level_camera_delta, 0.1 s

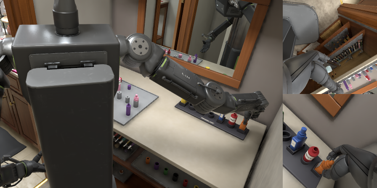R 575 716 893, 0 100 0, 55 1 84, 30, tips 13 18 104, 20 60 105, 6 61 105, -8 34 55, -18 32 49. L -328 806 702, 52 -22 82, -22 -97 -12, 81, tips 13 10 103, 18 -89 104, 3 -90 105, -11 -90 102, -24 -88 86. Base. Camera 1621, 4 56 83, 100 -8 0

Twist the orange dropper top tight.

R500500501500498500501t500500500i500500500m500500500r500500500l500500500 L500500500i500500500 B500500500
